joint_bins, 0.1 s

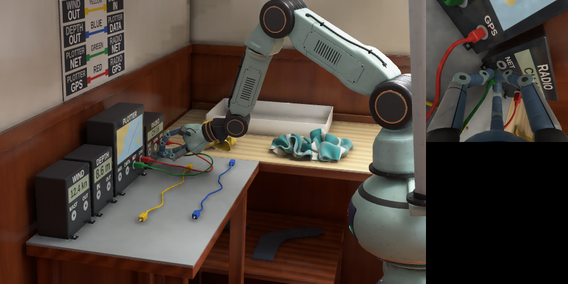R joints 22 49 104 -30 -47 73, 647 -190 878, 90 0 -44, 22 -86 45, 6, tips 0 -14 145, 4 2 142, -12 7 146. Torso joints 280. Base. Camera 15 1644 1487, 24 -93 -29, -97 -26 2

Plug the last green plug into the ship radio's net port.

128 128 127 128 129 128 0 128 128 128 128 128 128 128 128 128 128 128 128 128
